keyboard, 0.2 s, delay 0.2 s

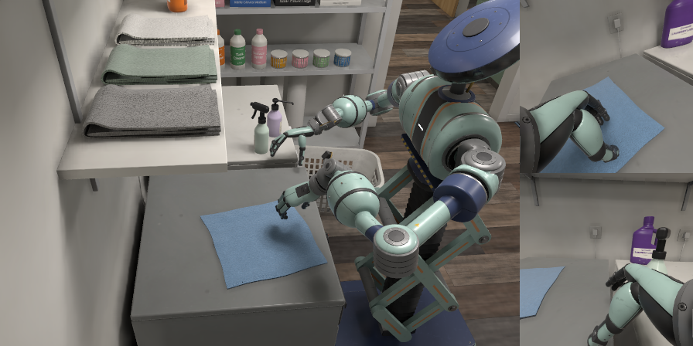R 121 980 1324, -30 79 -53, -95 -25 17, 90, tips 15 -6 125, 21 99 126, 4 100 125, -13 99 122. L 128 961 1040, 1 95 30, 98 -7 18, 48, tips 15 -16 124, 21 -78 125, 4 -78 126, -12 -79 121. Camera 1036, 1 62 78, 100 -2 0

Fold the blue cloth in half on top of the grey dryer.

R> a5 s36 i6 q4 l2 x1 L> d10 f3 s26 k3 q2
